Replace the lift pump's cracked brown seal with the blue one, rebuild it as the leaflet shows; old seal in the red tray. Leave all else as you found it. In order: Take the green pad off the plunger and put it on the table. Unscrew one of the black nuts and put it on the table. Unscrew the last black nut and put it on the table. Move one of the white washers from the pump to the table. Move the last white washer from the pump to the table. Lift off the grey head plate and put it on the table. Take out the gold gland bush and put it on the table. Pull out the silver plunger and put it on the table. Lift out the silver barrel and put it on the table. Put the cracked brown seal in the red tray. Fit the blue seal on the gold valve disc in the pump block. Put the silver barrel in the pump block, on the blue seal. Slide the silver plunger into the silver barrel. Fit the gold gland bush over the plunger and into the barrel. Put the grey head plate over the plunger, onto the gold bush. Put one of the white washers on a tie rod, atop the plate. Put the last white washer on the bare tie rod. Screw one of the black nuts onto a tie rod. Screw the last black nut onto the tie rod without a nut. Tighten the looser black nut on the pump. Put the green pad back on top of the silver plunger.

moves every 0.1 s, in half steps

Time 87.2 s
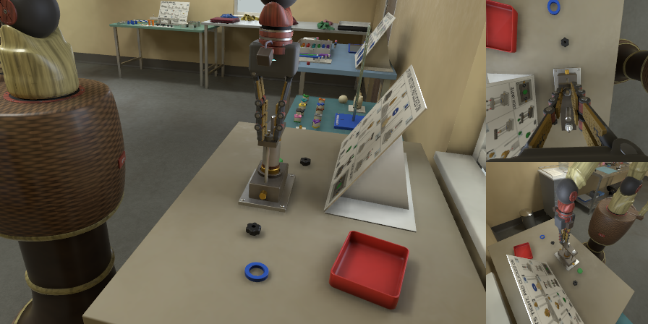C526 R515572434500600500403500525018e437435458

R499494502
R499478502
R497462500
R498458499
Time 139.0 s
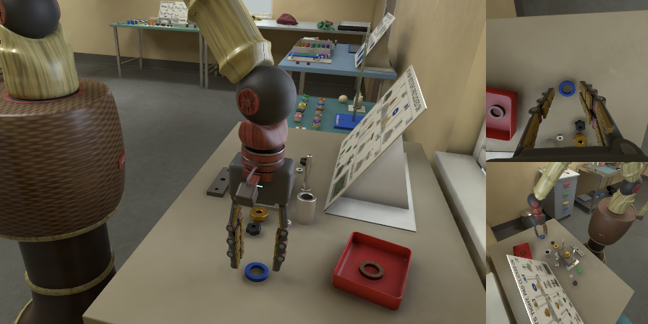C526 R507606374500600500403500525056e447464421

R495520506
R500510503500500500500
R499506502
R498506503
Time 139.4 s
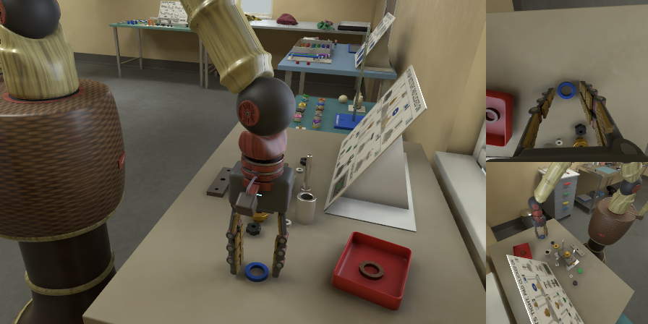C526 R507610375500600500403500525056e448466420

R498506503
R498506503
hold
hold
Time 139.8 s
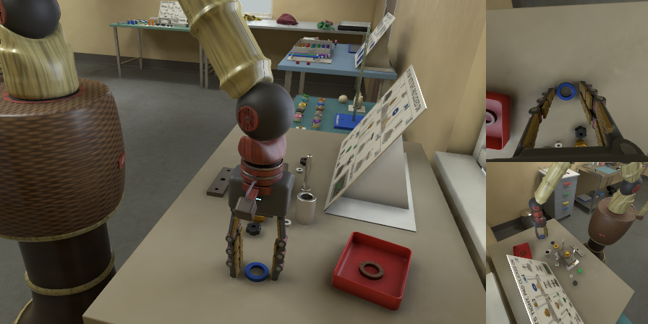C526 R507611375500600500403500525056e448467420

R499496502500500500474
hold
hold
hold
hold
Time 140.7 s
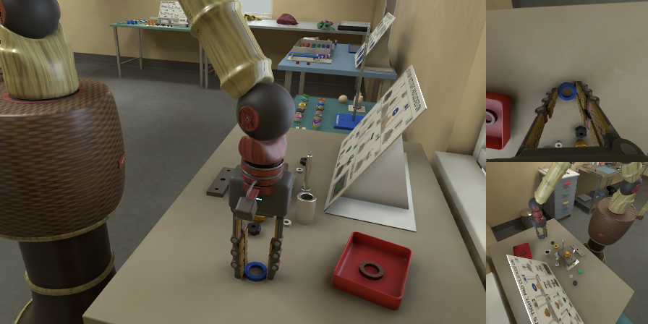C526 R507611375500600500403500525040e449467420

hold
hold
R499486504
R504476511
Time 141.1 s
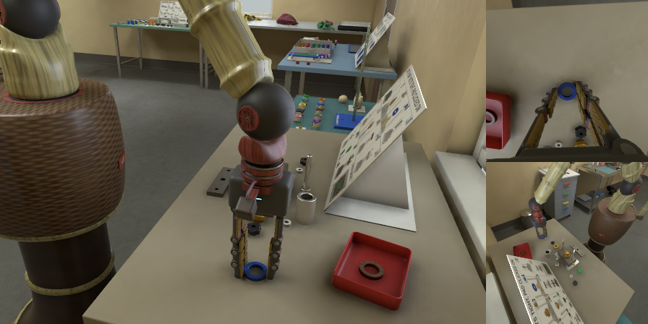C526 R507611375500600500403500525040e448467420

R518466526
R531462545
R544456564
R550452579
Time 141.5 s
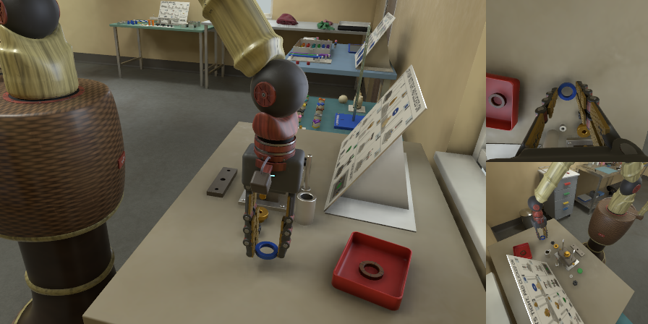C526 R514604383500600500403500525040e450462427

R551448588
R549446591
R549444591
R546446591
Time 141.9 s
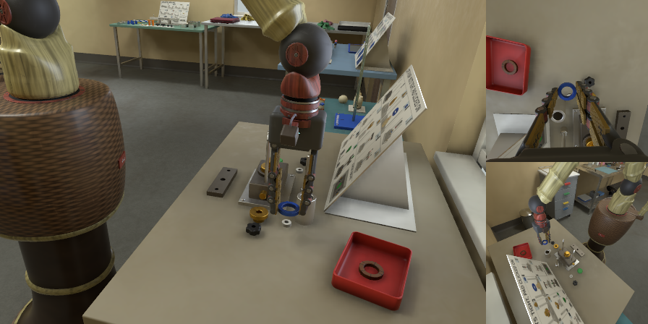C526 R524593402500600499403500525040e452456438

R539446593
R530450599
R520452602
R509454603
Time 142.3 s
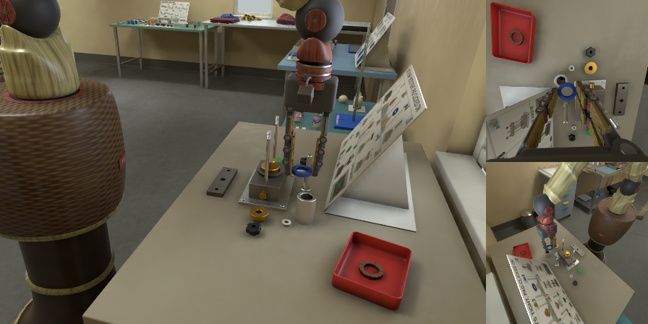C526 R532583422500600499403500525040e452450450

R492460602
R472472598
R453488580
R445504558
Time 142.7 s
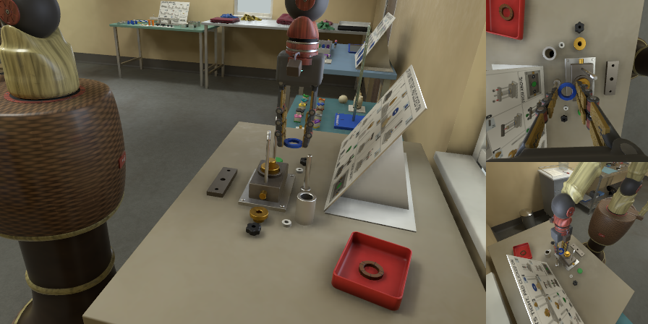C526 R527578442501600499403501525040e447442460

R444524533
R455538516
R471540505
R486530502
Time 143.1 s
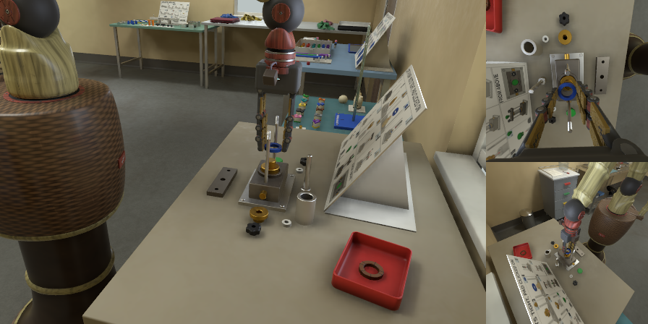C526 R518585447500600500403500525040e445442462

R493514499
hold
hold
hold
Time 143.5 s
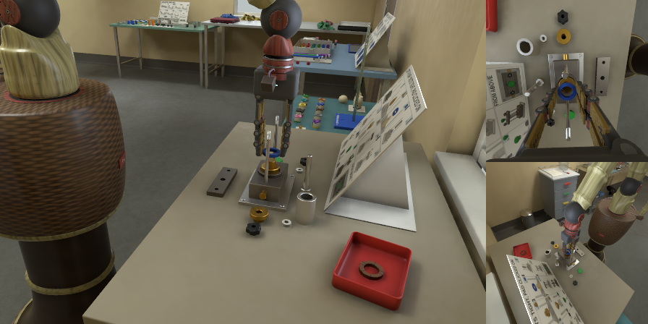C526 R518587447500600500403500525040e445442462

R498498499
R498502499
R498506499
R497508498
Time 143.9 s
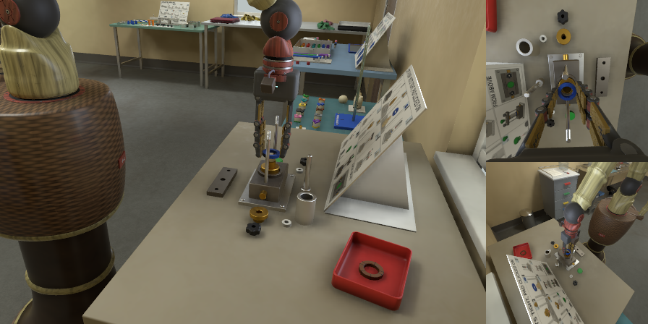C526 R518588447500600500403500525040e446443461

R497506498
R497506498
R498504499
R497502500
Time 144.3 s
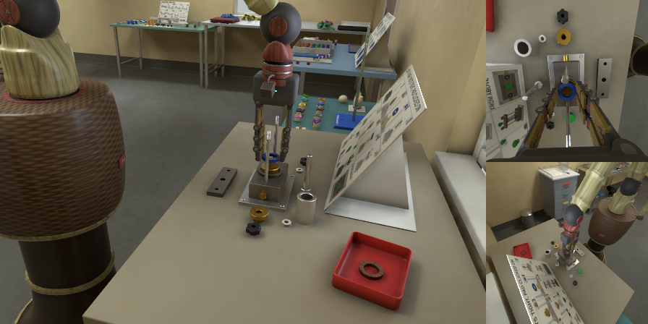C526 R517590446500600500403500525040e447444461

R499500502
R497502500
R497502500
R497504500
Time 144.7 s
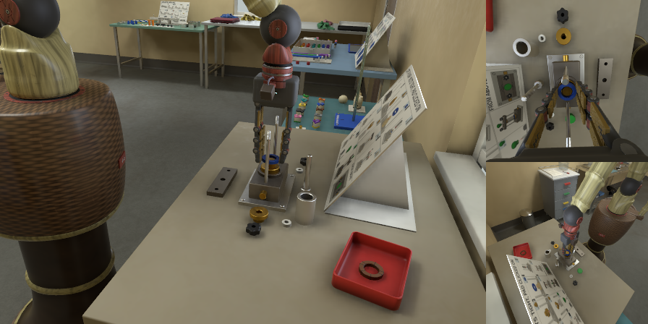C526 R517591446500600500403500525040e447445461

R498506499
R497508500
R497508500
R497510500
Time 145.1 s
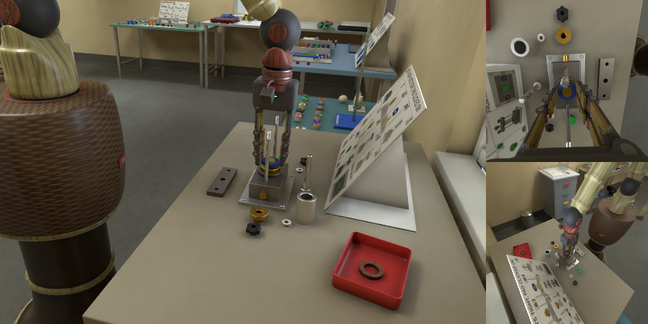C526 R517593446500600500403500525040e448446461

R497508500
R497504500
R497500500
hold
hold
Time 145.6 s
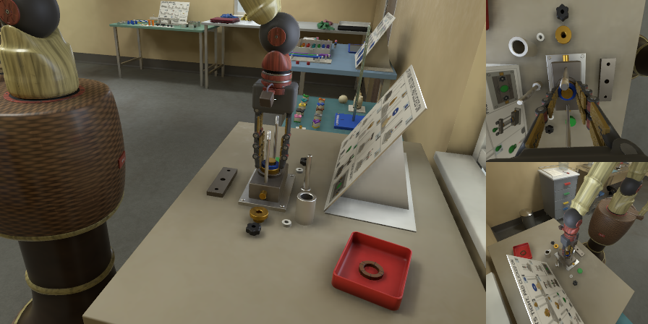C526 R517594446500600500403500525040e449447461

R497500500500500500516
hold
hold
hold
hold
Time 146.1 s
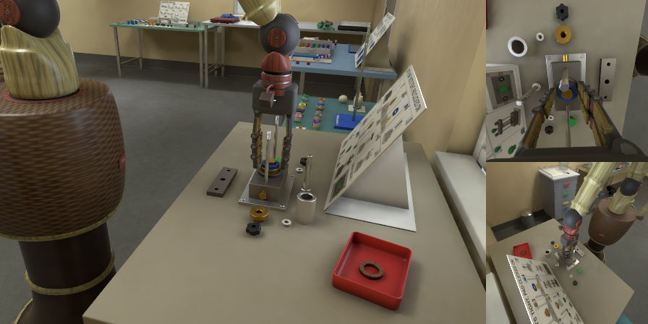C526 R517595446500600500403500525053e449447460

hold
R497488500
R496474502
R499464502
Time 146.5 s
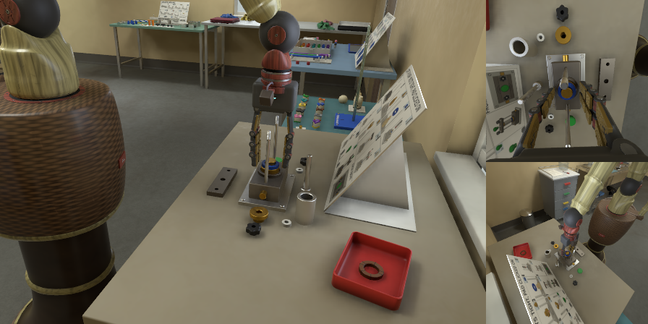C526 R517593446500600500403500525056e448445461

R503466502
R518464499
R538456497
R554454486
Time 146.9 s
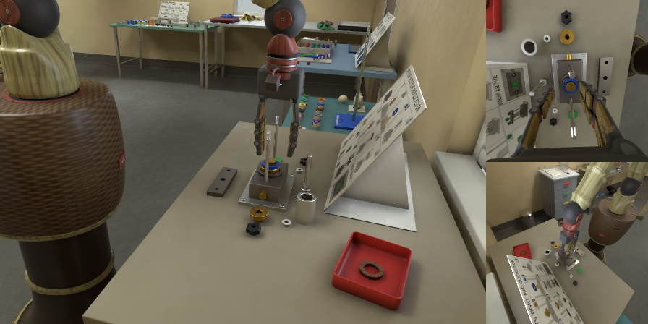C526 R521585446500600500403500525056e447443461

R558460471
R551476451
R543494432
R528514421
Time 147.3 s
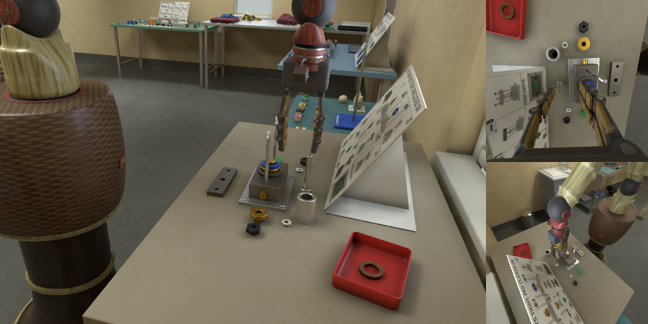C526 R533580437500600500403500525056e451447457

R515528415
R504536422498500499500
R498534438
R496528456
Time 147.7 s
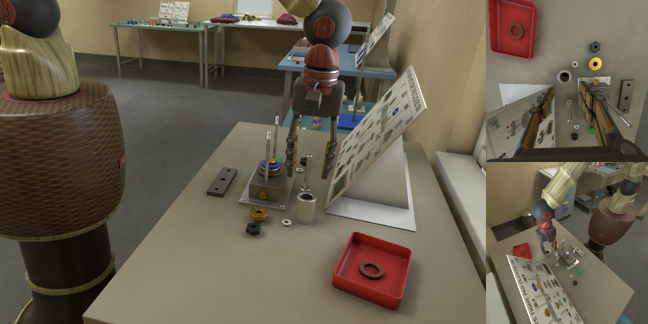C526 R535588420500600501403499525056e456455448

R496520472
R497512485
hold
hold
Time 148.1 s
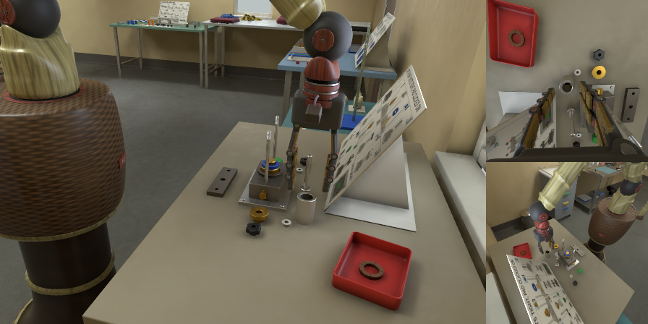C526 R535591416500600500403500525056e457457445

hold
R498498503
hold
hold
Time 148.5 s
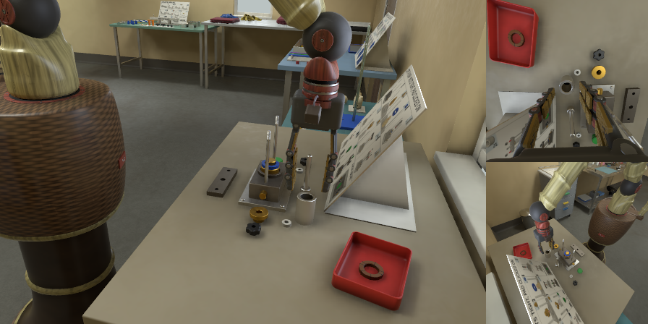C526 R535591416500600500403500525056e457457445

hold
R498496503
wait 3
R500512500
R500528500
R499538502
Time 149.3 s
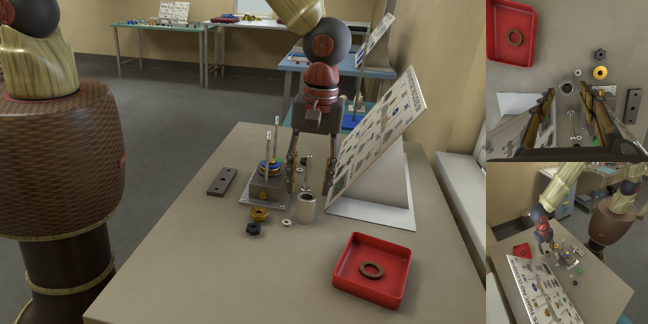C526 R535595416500600500403500525056e458459445

R499534502
R496524502
R496514502
R499506502
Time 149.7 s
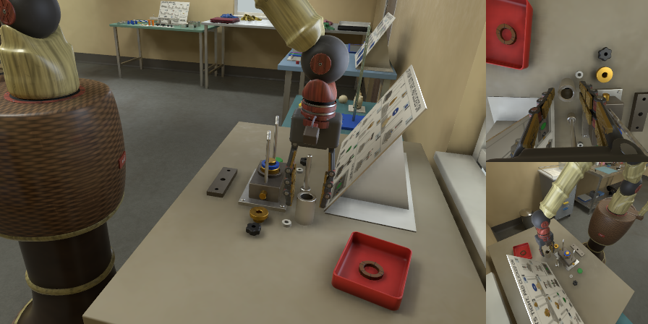C526 R535601416500600500403500525056e460463444

R498506503
hold
hold
R499496502500500500472
hold
